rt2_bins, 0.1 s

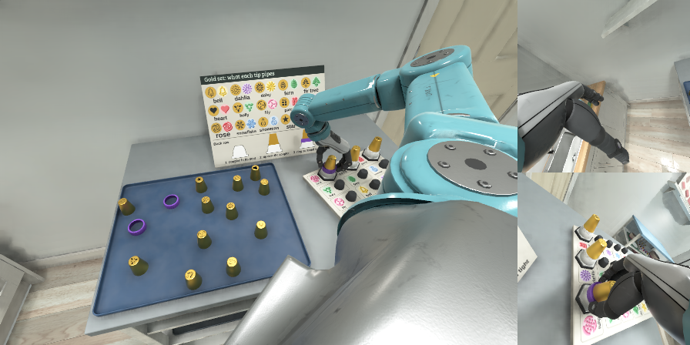R 254 -627 882, 0 0 -100, -88 -47 0, 39, tips 16 19 124, 21 72 125, 4 73 125. L 520 226 1426, 0 0 -100, -100 0 0, 96, tips 15 12 123, 21 -106 124, 4 -106 125. Base. Head -52 46. Camera 104 -64 1403, 43 -55 -72, -79 -62 0

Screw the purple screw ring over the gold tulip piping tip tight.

0 128 128 128 128 128 119 192 128 128 128 128 128 128 128 128 128 128 128 128 128 128 128 0 128 128 128 128 128 128 128 128 128 128 128 128 128 128
